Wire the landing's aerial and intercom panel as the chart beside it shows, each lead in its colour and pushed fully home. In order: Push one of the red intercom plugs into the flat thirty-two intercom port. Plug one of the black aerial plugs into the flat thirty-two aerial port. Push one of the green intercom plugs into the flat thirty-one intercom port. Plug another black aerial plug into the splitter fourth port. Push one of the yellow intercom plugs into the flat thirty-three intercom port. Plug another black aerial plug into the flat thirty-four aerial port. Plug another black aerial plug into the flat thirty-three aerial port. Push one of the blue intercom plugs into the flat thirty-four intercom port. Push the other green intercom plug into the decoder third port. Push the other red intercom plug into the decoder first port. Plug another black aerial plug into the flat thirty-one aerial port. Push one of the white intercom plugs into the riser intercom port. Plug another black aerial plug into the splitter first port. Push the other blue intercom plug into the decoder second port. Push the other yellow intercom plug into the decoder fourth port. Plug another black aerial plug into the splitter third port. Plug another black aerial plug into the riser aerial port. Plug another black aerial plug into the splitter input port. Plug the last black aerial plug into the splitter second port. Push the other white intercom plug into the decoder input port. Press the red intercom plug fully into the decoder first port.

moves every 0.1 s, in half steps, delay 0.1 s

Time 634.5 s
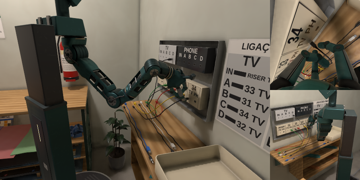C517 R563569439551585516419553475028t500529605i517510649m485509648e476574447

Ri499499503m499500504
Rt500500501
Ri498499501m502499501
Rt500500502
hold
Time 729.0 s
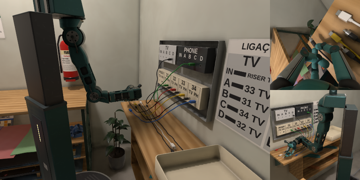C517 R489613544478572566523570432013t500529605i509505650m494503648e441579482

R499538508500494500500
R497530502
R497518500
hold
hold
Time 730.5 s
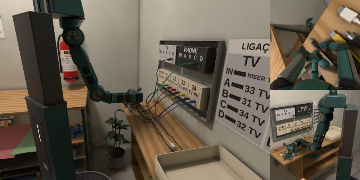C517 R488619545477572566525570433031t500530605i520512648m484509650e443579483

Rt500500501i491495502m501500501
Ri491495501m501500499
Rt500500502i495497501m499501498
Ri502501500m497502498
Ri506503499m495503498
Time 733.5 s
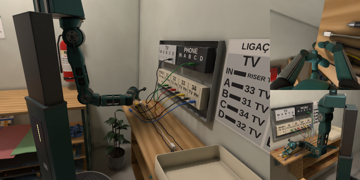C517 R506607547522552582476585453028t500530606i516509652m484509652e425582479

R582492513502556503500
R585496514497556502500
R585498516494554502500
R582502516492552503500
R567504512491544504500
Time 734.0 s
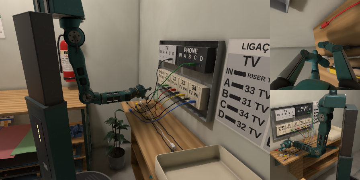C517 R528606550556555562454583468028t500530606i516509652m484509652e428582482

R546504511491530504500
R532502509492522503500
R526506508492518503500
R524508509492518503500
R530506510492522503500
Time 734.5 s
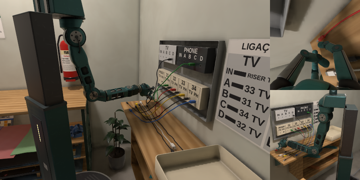C517 R538608551565561544444579473028t500530607i516509652m484509652e434580487

R542508513490530507500
R549512516486536511500
R539516516485534514500
R526512511487526512500
R512506503493514508500
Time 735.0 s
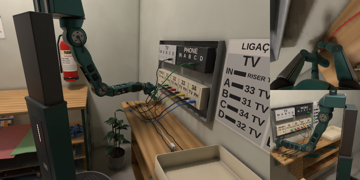C517 R548611554568571519431571482028t500530606i516509652m484509652e445575499

hold
hold
hold
R508504487
R514506472
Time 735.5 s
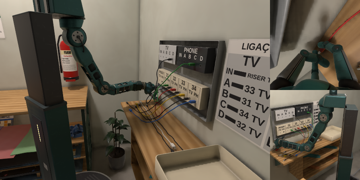C517 R549612553567572517430570483028t500530606i516509652m484509652e446574500

R517508462
R517508462
R516512465498500501500
R514518469
R509526478
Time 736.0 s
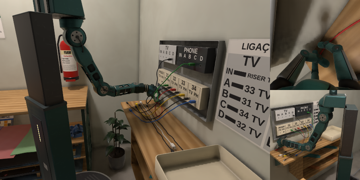C517 R553615544567572516430569483028t500530606i516509652m484509652e447575496

R499530488
R485522496m500500501
R470510503m497502502
R460502507i500500501m496502503
R456502508m497502502
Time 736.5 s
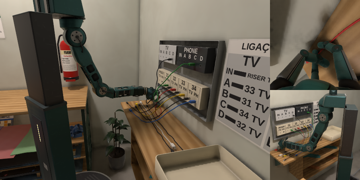C517 R549619543567572516430569483026t500530607i515509652m485508652e444577495

R456502508i500500502
R454502509m497502501
R454502509i501501501m496502501
R456504511i502501499m496502500
R457504510
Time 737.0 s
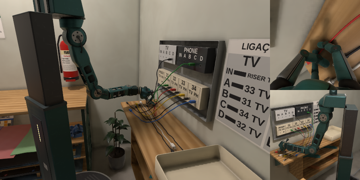C517 R538618545567572516430569483027t500530606i515509653m484509653e435579492

R463500508i503502498m497502500
R481486504i501501499
R500470503i500500501m498501501
R507460500m501499500
R506460498
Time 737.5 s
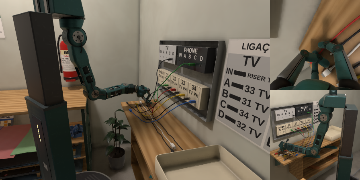C517 R534613546567572516430569483030t500530606i516509653m482510653e433580490

R502474499m502499500
hold
hold
hold
R500498500502490493500
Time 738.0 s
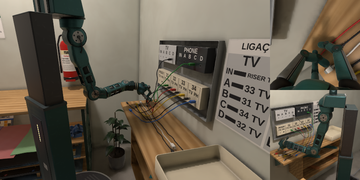C517 R534610546567572516430569483028t500530607i516509653m484509653e433580490

R499496498508480487500
R496494498511470484500
R494494499511464484500
R491498502512460486500
R488502504512456489500
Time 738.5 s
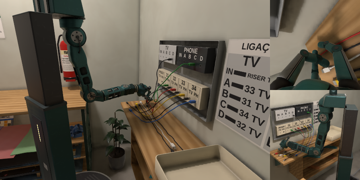C517 R533609547568562540445579472028t500530606i516509653m484509653e428582484

R486502508510454490500
R484506509508452491500
R486506511506450495500
R487506512503448498500
R488508514497446500500
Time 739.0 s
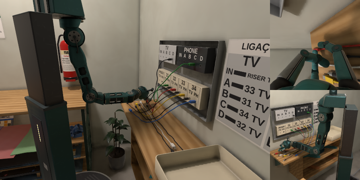C517 R528610550547554570466584457028t500530606i516509653m484509653e434581483

R490510513493444500500
R493508510488448501500
R496506505486454501500
R498504504486462501500
R500504503488472501500
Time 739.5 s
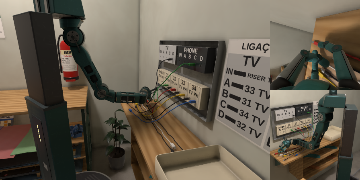C517 R526612552515562577488579439028t500530606i516509653m484509653e452575484

R500502503493484500500
hold
hold
hold
R500500517
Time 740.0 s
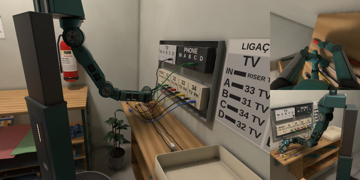C517 R526613552509564576493577436028t500530607i516509653m484509653e456573485

R504504532500502500500
R505514534
R504524525
R501528514
R499528506
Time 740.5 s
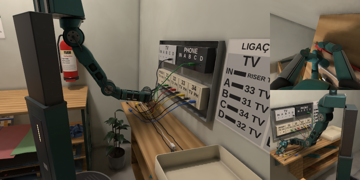C517 R526617559509564576492577436028t500530606i516509653m484509653e459571488

R501518502
R500508500
hold
hold
Ri485491493m515492494
hold
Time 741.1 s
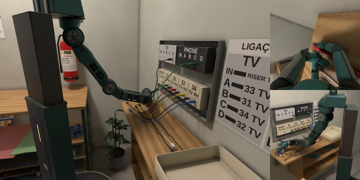C517 R527619559510564576492577437026t500530606i515508652m485508652e461570489

Ri487493494m512493495
Ri488494494m510495495
Ri488494494m510495495
Ri488494494m510495495
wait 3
R498494501
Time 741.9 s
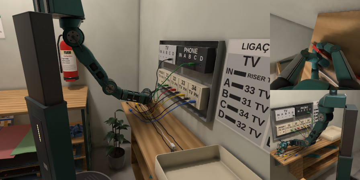C517 R527619559510564576492577436021t500530606i512507652m488507652e461570489

R497482500
R490466497
R482460493
R471464492
R467472492
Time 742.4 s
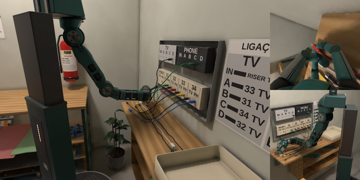C517 R523612558510564576492576436022t500530606i512507652m488507652e453574487

R475484496
hold
hold
hold
hold
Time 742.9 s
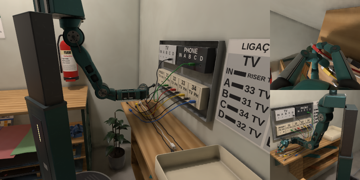C517 R520610558510564576492577436022t500530606i512507652m488507652e450576486

hold
hold
R484488485505504496500
R465474466512508493500
R453458448516514488500
R454440435515520484500
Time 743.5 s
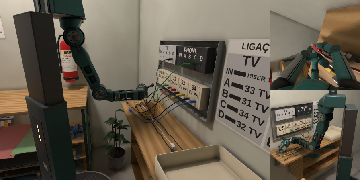C517 R516606553515560579492580441022t500530606i512507652m488507652e439580482

R465428424513528480500
R482422419512532479500
R494420415509534478500
R500418413505534476500
R505416414504536475500
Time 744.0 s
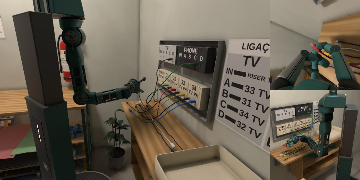C517 R510586532546547576493587451022t500530606i512507652m488507652e415582478

R508414414501536474500
R512412416498536474500
R516412418495538474500
R520414420494538472500
R521416422492536473500
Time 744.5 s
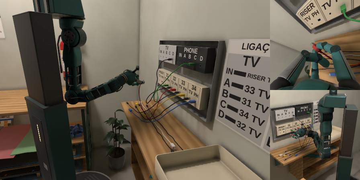C517 R513562509577533555498587450022t500530606i512507652m488507652e407582480

R522418419490536473500
R522418419487538472500
R526420418483538470500
R533424418478538471500
R541434422475538476500
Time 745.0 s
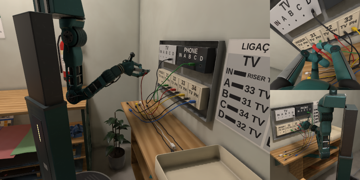C517 R520540487596515523501580440022t500530606i512507652m488507652e413582479

R552444429472538479500
R564456439467538482500
R576470451463536490500
R578482461459534496500
R574492469457532500500
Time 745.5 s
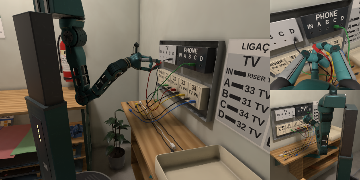C517 R536528469599502487488559420021t500530606i511507652m488507652e431581474

R566498475457530502500
R558498481457528502500
R549500488458524504500
R541502494464522505500
R530502497471518504500
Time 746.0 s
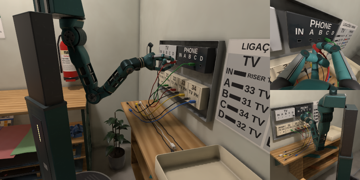C517 R552527463593493463466525409021t500530606i511507652m488507652e444578475

R520500500478512504500
R510500500487506502500
hold
hold
hold
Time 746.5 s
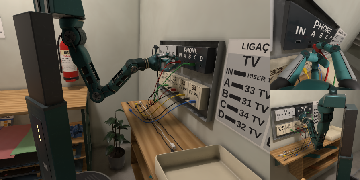C517 R556527462590490457458512410021t500530606i511507652m488507652e446577475

hold
hold
hold
hold
hold
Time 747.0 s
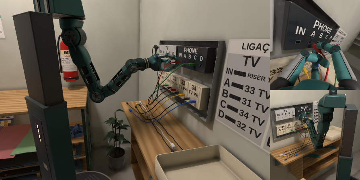C517 R556527462590490457458512410021t500530606i511507652m488507652e446578475

hold
hold
hold
hold
hold
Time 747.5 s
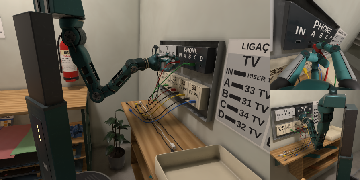C517 R556527462590490457458512410021t500530606i511507652m488507652e446578475

hold
hold
hold
hold
hold
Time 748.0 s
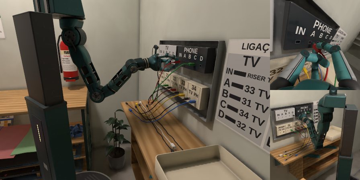C517 R556527462590490457458512410021t500530606i511507652m488507652e446578475

hold
hold
hold
hold
hold
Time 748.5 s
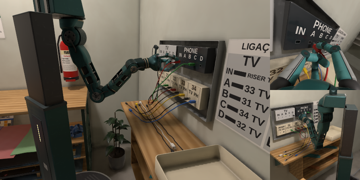C517 R556527462590490457458512410021t500530606i511507652m488507652e446578475

hold
hold
hold
hold
hold
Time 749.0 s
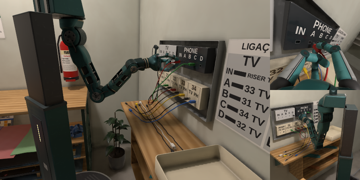C517 R556527462590490457458512410021t500530606i511507652m488507652e446578475

hold
hold
hold
hold
hold
